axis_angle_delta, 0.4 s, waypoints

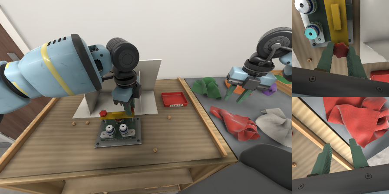R 381 -466 1002, 0 0 -100, -71 -70 0, 34. L 481 -62 984, 0 0 -100, 82 -57 0, 26. Base. Camera 204 -28 1289, 71 -25 -66, -33 -94 0

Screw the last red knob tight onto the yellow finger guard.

right position: 0.0 0.0 0.0
left position: 0.0 0.0 -1.1; gripper: 0.0
base: 0.0 0.0 0.0
